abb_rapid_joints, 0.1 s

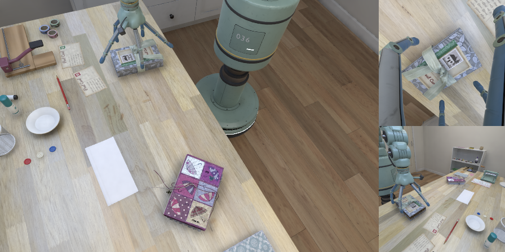R joints 55 18 -2 20 3 15 85, 338 -404 815, 0 0 -100, -75 -66 0, 169, tips 0 -91 191, 138 -45 165, 53 73 191, -53 73 191, -136 -44 168. Torso joints 126. Camera 1029 -13 1574, -50 -9 -86, -32 95 8
MoveAbsJ [54.8,18.2,-2.2,19.9,3.3,15.1,85.4], vmax, fine, tool0;
g_MoveTo 168.7;
Set_thumb [0.0,-90.6,191.3];
Set_index [138.1,-44.9,165.1];
Set_middle [53.2,73.2,191.5];
Set_ring [-53.3,73.4,191.3];
Set_little [-135.7,-44.1,168.1];
Set_torso [125.7];

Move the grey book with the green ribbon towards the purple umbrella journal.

MoveAbsJ [54.7,18.8,-2.1,20.1,3.2,14.3,84.9], vmax, fine, tool0;
g_MoveTo 168.6;
Set_thumb [0.0,-90.8,191.2];
Set_index [138.0,-45.3,165.1];
Set_middle [52.9,73.0,191.6];
Set_ring [-53.4,73.3,191.4];
Set_little [-139.4,-45.0,164.4];
